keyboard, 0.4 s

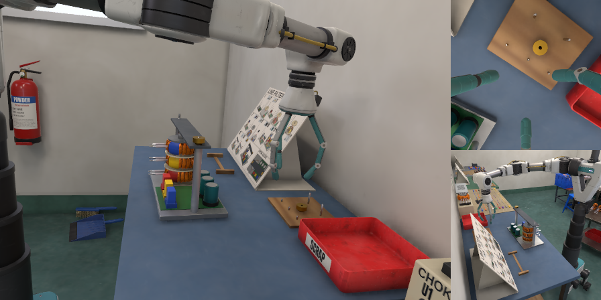R 173 258 776, -1 100 0, 28 0 -96, 79, tips 0 -46 199, 40 22 199, -39 23 199. Base. Camera 373, 2 27 96, 100 -9 0

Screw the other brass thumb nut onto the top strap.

> d36 f53 w12 q19
